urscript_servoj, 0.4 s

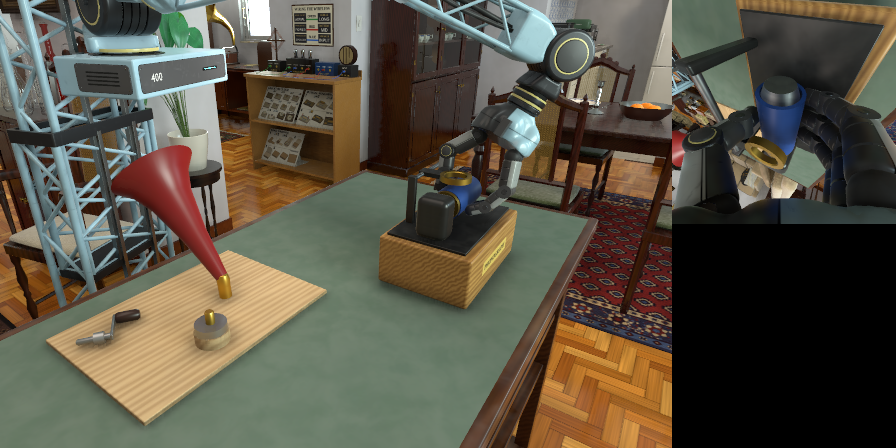R joints 21 78 48 54 127 -94 -146, 842 -69 147, -45 -16 -88, 88 -27 -40, 51, tips 0 -43 176, 30 29 178, 0 31 178, -30 31 178. Torso joints 680. Base. Camera 863 -894 446, -28 86 -41, 95 31 -1
servoj([0.3591, 1.3562, 0.8438, 0.9375, 2.2208, -1.6478, -2.5434])
rq_move(169)
set_thumb([0.000, -0.043, 0.176])
set_index([0.030, 0.029, 0.178])
set_middle([0.000, 0.031, 0.178])
set_ring([-0.030, 0.031, 0.178])
set_torso([0.680])
set_base([0.000, 0.000, 0.0000])

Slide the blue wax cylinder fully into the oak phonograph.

servoj([0.3475, 1.3529, 0.8481, 0.9085, 2.2233, -1.6708, -2.5544])
rq_move(141)
set_thumb([0.000, -0.049, 0.176])
set_index([0.030, 0.040, 0.178])
set_middle([0.000, 0.042, 0.178])
set_ring([-0.030, 0.042, 0.178])
set_base([0.000, 0.000, 0.0001])
